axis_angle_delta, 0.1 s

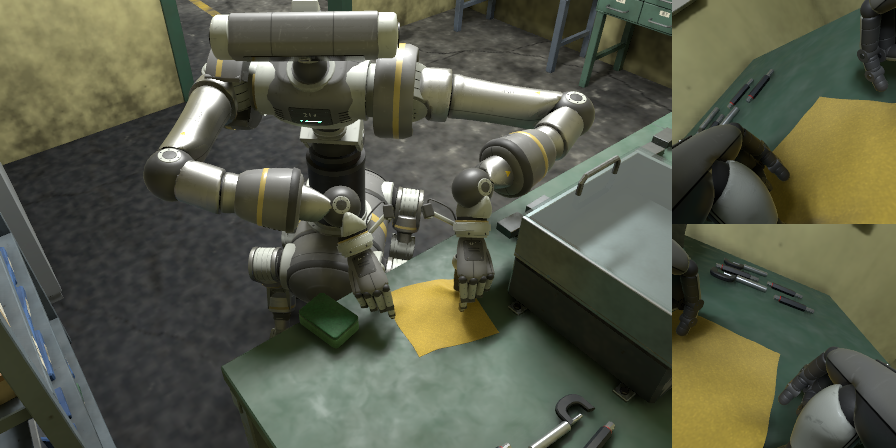R 621 204 882, -1 30 -95, 94 34 10, 28, tips 12 9 104, 12 62 105, 5 37 62, -8 34 55, -18 33 50. L 586 332 882, 10 -5 -99, -98 -18 -9, 29, tips 12 -8 104, 13 -62 105, 6 -37 63, -9 -34 56, -19 -33 49. Camera 1323 265 1697, -74 -16 -66, -17 98 -4

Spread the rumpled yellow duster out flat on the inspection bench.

right position: 1.0 -1.0 2.8; rotation: -0.30 0.96 0.00 2.5; gripper: 2.4; thumb: 0.0 0.6 0.0; index: 0.0 0.0 0.0; middle: 0.0 0.0 0.0; ring: 0.0 0.0 0.1; little: 0.1 0.0 -0.1
left position: 0.4 0.9 2.7; rotation: -0.10 0.99 0.00 2.5; gripper: 2.6; thumb: 0.0 -0.6 0.1; index: 0.0 0.0 0.0; middle: 0.0 0.0 0.0; ring: 0.0 0.0 0.0; little: 0.1 0.0 0.1
